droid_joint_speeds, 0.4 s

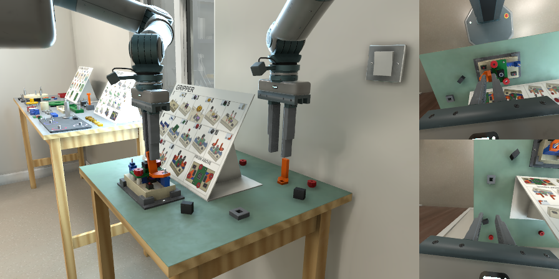R joints 90 44 -119 104 -98 62 -112, 568 -270 142, 0 0 -100, 9 100 0, 36. L joints 75 3 -113 121 -116 78 -57, 330 -57 119, 0 0 -100, 1 100 0, 16. Torso joints 918. Base. Camera -1 -801 367, 55 80 -25, 83 -56 0

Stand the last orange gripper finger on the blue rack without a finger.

[-0.11, -0.39, 0.13, -0.59, 0.20, 0.03, -0.22, 0.72, 0.07, 0.02, 0.07, 0.09, 0.09, 0.04, 0.03, 0.88, 0.017, 0.000, 0.000, 0.000]
